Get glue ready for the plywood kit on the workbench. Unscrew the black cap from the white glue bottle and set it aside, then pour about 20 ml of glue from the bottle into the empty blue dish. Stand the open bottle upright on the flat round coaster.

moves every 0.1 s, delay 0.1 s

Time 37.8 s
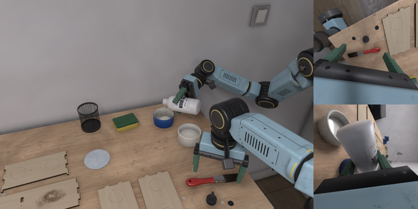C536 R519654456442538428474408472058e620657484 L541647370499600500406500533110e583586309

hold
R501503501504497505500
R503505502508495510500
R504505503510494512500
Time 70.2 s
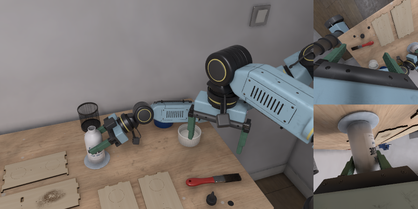C536 R441662413415541467537500407058e562639441 L534613367499600500409499541110e585570313

hold
hold
hold
hold
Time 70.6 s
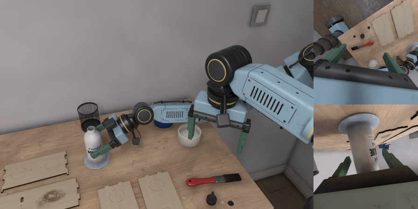C536 R441662413415541467537500407097e562639441 L534613367499600500409499541110e585570313

hold
R504499501500500500503
R511497504
R519494508500500500508
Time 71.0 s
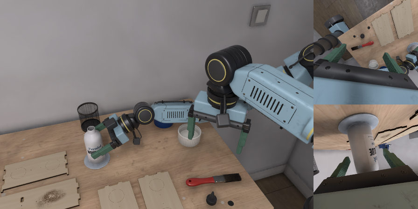C536 R441662413415541467537500407099e562640441 L534613367499600500409499541110e585570313

R527490511
R532484512500500500503e525524516
R532478512e523519515
R529472512e517512516
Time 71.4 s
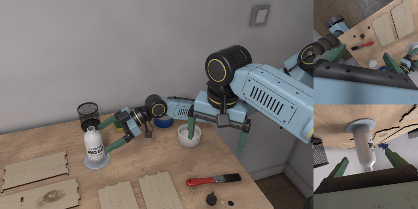C536 R454656418415541467536500407110e571649447 L534613367499600500409499541110e585570313

R527467511e512507515
R523469508
R517474506
R510484503
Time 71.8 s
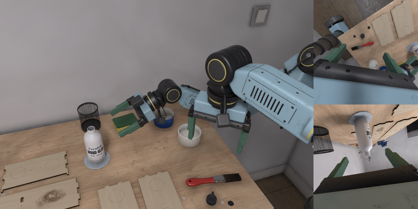C536 R465643422415541467536500407110e577653453 L534613367499600500409499541110e585570313

hold
R500499501
hold
hold
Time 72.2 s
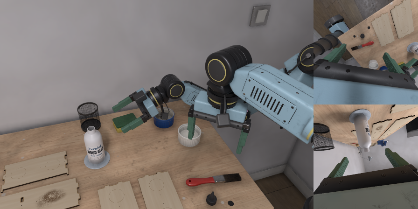C536 R466641423415541467536500407110e577653455 L534613367499600500409499541110e585570314

hold
hold
hold
hold
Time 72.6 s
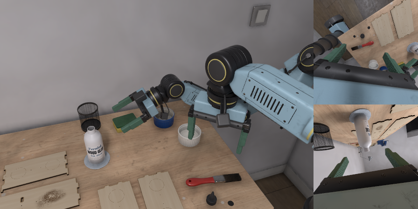C536 R466641423415541467536500407110e577653455 L534613367499600500409499541110e585570314

hold
hold
hold
hold
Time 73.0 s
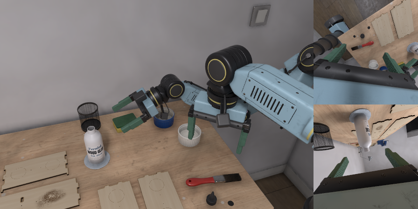C536 R466641423415541467536500407110e577653455 L534613367499600500409499541110e585570313

hold
hold
hold
hold
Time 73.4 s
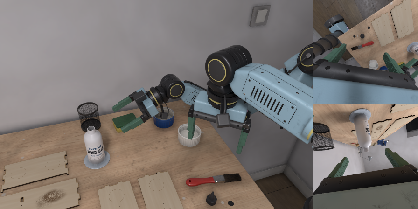C536 R466641423415541467536500407110e577653455 L534613367499600500409499541110e585570313

hold
hold
hold
hold
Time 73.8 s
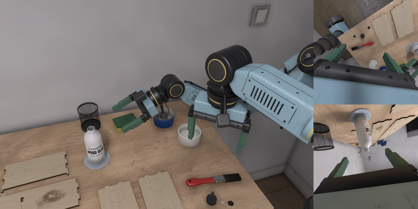C536 R466641423415541467536500407110e577653455 L534613367499600500409499541110e585570313

done
